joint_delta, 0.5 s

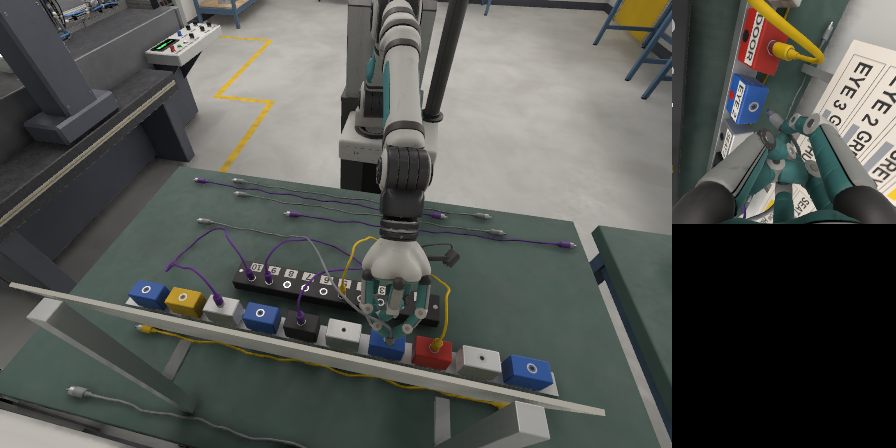R joints -10 30 80 -3 28 40, 822 126 127, 66 9 -74, 67 -51 54, 22, tips 0 23 110, 9 -3 144, -16 -18 81, -6 7 144, -23 -8 146. Torso joints 510. Base. Camera 1047 88 619, -65 -15 -75, -22 97 0

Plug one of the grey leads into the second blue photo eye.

R500504501499497500496t500505490i494504495m503502512r507495495
